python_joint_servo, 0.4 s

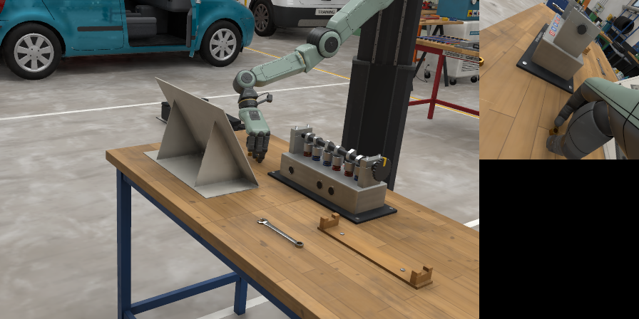R joints 50 43 30 39 -73 -95, 570 -387 879, 0 0 -100, 83 55 0, 9, tips 20 36 149, 21 76 150, 8 52 89, -13 49 79. Torso joints 801. Base. Camera 2388 -58 1549, -92 -20 -35, -23 97 7
arm.servo_j([0.869, 0.745, 0.531, 0.676, -1.272, -1.660])
arm.gripper.move(0.009)
arm.move_thumb(0.020, 0.036, 0.149)
arm.move_index(0.021, 0.076, 0.150)
arm.move_middle(0.008, 0.052, 0.089)
arm.move_ring(-0.013, 0.049, 0.079)
torso.move(0.801)
base.move(0.000, 0.000, 0.000)

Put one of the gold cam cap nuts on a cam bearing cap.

arm.servo_j([0.869, 0.742, 0.529, 0.678, -1.268, -1.665])
arm.gripper.move(0.000)
arm.move_thumb(0.020, 0.044, 0.148)
arm.move_index(0.022, 0.068, 0.150)
